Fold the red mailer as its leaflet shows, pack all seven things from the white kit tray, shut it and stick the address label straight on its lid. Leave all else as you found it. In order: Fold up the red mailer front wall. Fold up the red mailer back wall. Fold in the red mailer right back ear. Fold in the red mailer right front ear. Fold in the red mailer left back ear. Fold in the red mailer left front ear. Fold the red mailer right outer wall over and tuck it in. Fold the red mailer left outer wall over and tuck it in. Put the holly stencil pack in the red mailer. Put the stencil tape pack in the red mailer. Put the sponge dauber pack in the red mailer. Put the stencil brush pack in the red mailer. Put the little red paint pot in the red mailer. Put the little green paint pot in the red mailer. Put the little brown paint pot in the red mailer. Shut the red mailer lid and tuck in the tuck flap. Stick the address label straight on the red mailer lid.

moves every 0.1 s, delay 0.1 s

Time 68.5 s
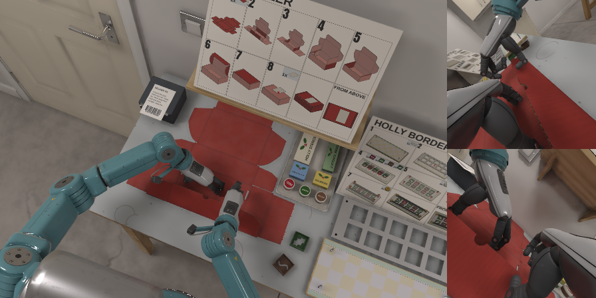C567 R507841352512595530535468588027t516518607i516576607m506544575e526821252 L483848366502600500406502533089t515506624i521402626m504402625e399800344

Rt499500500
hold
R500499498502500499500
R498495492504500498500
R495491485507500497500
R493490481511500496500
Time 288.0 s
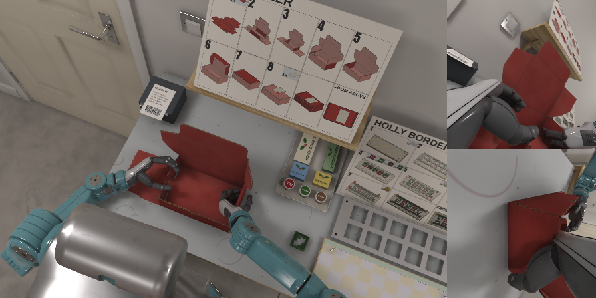C567 R514845358547556568412531535027t515525625i521568626m504567625e565800269 L460833368593510464463519409042t520480625i521424625m505421625e365820308

hold
R505510500t500502500i500498500m500499501
R505510500505499499500t500510498i500494499m500498500
R504510501506498499500t501520494i500488496m500495498
R504511501506498499500t503527490i499484494m500492497
R503511500506498499500t502516494i499490497m500496498
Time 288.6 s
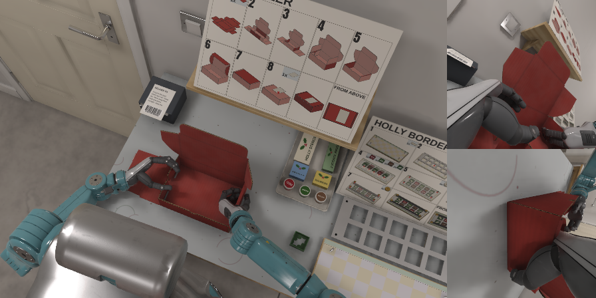C567 R514845358546555569411530535010t516537622i521561624m504564624e565800269 L460833368593510464463519409042t520480625i521424625m505421625e365820308

R503512500506499499500t501506498i500497499m500501500
Rt500505499
Rt500504499i500499500
Rt500502499i500500501m500502501
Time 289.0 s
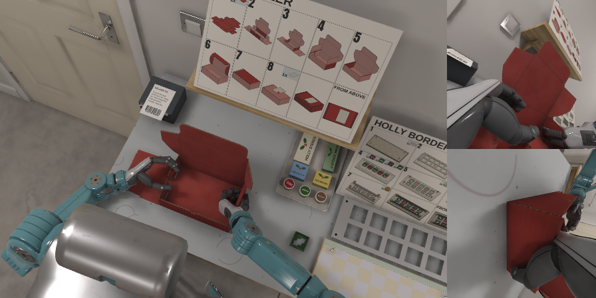C567 R514845358545556570411528535010t516537622i521560623m504563623e565800269 L460833368593510464463519409042t520480625i521424625m505421625e365820308

Rt500501499i500501500
Rt500501500i500501500m500502501
Rt500501500
Rt501504499i500499500m500499500
Rt501506498i500497499
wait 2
